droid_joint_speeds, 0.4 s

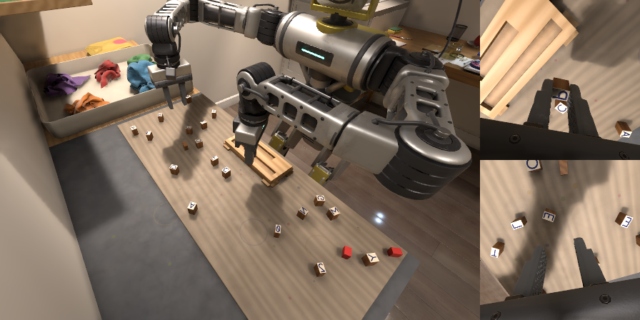R joints 102 58 -96 110 -82 92 -31, 414 -250 126, 0 0 -100, 99 -13 0, 35. L joints 92 27 -89 113 93 -92 27, 363 57 99, 0 1 -100, 86 51 1, 19. Torso joints 335. Base. Camera 640 348 513, -43 -53 -73, -78 62 2

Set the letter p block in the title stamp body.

[0.00, 0.00, 0.00, 0.00, 0.00, 0.00, 0.00, 0.69, -0.02, -0.58, 0.02, -0.19, -0.03, -0.01, -0.29, 1.00, 0.000, 0.000, 0.000, 0.000]
